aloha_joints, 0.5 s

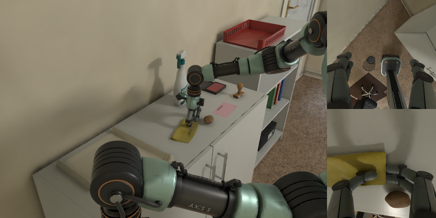R joints -4 52 75 56 -76 108, 383 -574 0, 1 2 -100, -50 -86 -3, 17, tips 0 -18 129, 12 17 130, -12 16 130. L joints 57 0 58 0 -116 90, 656 237 247, 0 0 -100, 0 -100 0, 126, tips 0 75 145, 12 -74 147, -12 -74 147. Torso joints 871. Camera 624 555 778, -8 -85 -52, -99 10 0
[1.002, -0.001, 1.016, -0.002, -2.017, 1.569, 1.00, 0.000, 0.075, 0.145, 0.012, -0.074, 0.147, -0.012, -0.074, 0.147, -0.074, 0.915, 1.316, 0.970, -1.332, 1.884, 0.14, 0.000, -0.018, 0.129, 0.012, 0.017, 0.130, -0.012, 0.016, 0.130, 0.871]

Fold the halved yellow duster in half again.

[1.003, -0.001, 1.015, -0.003, -2.017, 1.569, 1.00, 0.000, 0.075, 0.145, 0.012, -0.074, 0.147, -0.012, -0.074, 0.147, -0.065, 0.902, 1.315, 0.957, -1.339, 1.887, 0.03, 0.000, -0.013, 0.129, 0.012, 0.007, 0.130, -0.012, 0.007, 0.130, 0.871]
